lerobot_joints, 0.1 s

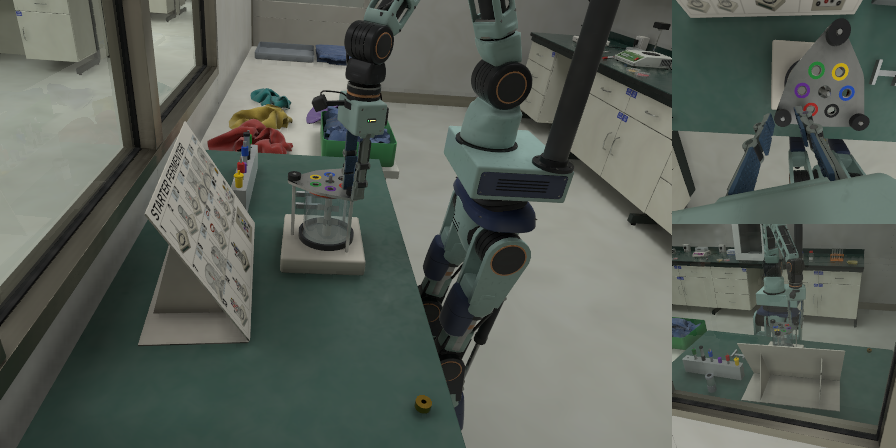R joints -8 19 29 119 -13 44 26, 372 220 205, 1 0 -100, 32 -95 0, 38. Torso joints 458. Base. Camera 478 1139 642, -7 -86 -50, -100 4 8
{"j1.pos": -7.9, "j2.pos": 19.3, "j3.pos": 28.6, "j4.pos": 119.3, "j5.pos": -13.4, "j6.pos": 44.1, "j7.pos": 26.1, "grip.pos": 27, "t1.pos": 457.8, "forward.pos": 0.0, "left.pos": 0.0, "turn_left.pos": 0.0}

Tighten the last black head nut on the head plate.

{"j1.pos": -3.5, "j2.pos": 20.7, "j3.pos": 34.0, "j4.pos": 118.9, "j5.pos": -16.4, "j6.pos": 45.0, "j7.pos": 1.8, "grip.pos": 27, "t1.pos": 457.8, "forward.pos": 0.0, "left.pos": 0.0, "turn_left.pos": 0.0}
